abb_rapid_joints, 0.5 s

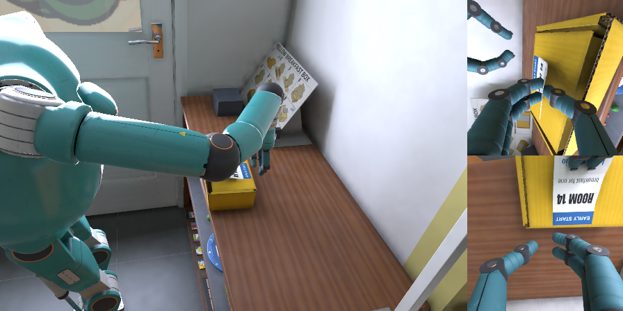R joints 75 41 -60 73 76 -90 -31, 554 -175 891, 2 -1 -100, 26 97 0, 20, tips 0 -19 146, 12 18 147, -12 18 147. L joints 20 -6 -45 103 -30 -66 41, 457 -94 855, 83 -23 -50, -50 7 -86, 0, tips 0 4 145, 12 -9 145, -12 -11 146. Torso joints 486. Base. Camera 88 -826 1533, 40 69 -61, 89 -44 8
T_ROB_R: MoveAbsJ [75.1,41.2,-60.1,72.6,76.1,-90.3,-31.1], vmax, fine, tool0;
T_ROB_R: g_MoveTo 19.9;
T_ROB_R: Set_thumb [0.0,-19.2,145.6];
T_ROB_R: Set_index [11.5,18.2,146.8];
T_ROB_R: Set_middle [-11.5,17.5,146.5];
T_ROB_L: MoveAbsJ [19.6,-5.6,-44.9,102.9,-30.3,-65.7,40.8], vmax, fine, tool0;
T_ROB_L: g_MoveTo 0.0;
T_ROB_L: Set_thumb [0.0,4.2,145.4];
T_ROB_L: Set_index [11.5,-9.2,145.5];
T_ROB_L: Set_middle [-11.5,-10.7,145.9];
Set_torso [486.5];
Set_base [0.0,0.0,0.0];

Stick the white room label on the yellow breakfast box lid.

T_ROB_R: MoveAbsJ [74.0,35.4,-62.0,75.5,71.6,-88.6,-21.4], vmax, fine, tool0;
T_ROB_R: g_MoveTo 9.8;
T_ROB_R: Set_thumb [0.0,-12.4,143.7];
T_ROB_R: Set_index [11.5,11.7,145.5];
T_ROB_R: Set_middle [-11.5,11.7,145.2];
T_ROB_L: Set_thumb [0.0,1.6,144.4];
T_ROB_L: Set_index [11.5,-5.6,144.1];
T_ROB_L: Set_middle [-11.5,-6.8,144.4];
